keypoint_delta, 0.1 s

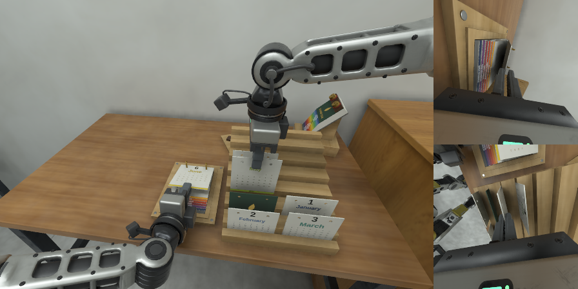R 89 299 334, 0 100 1, 12 -1 99, 1. L -80 414 353, 14 23 96, 3 -97 23, 7. Base. Head -21 37. Camera 475, 0 60 80, 100 0 0

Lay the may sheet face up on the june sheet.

R501466496497499495496501486 L494484483515471499514481504 B500500500 E501500
